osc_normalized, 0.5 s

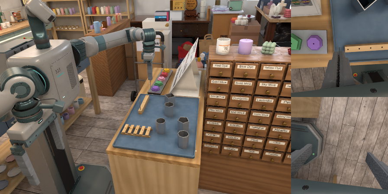R 306 -471 238, 0 0 -100, 0 -100 0, 128. L 479 323 146, 0 0 -100, 1 -100 0, 3. Camera 703 -872 715, -18 85 -50, 98 18 -6

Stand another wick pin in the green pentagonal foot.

[0.001, 0.003, 0.001, 0.000, 0.000, 0.001, -1.00, 0.106, 0.638, 0.008, 0.000, 0.000, 0.001, 1.00]
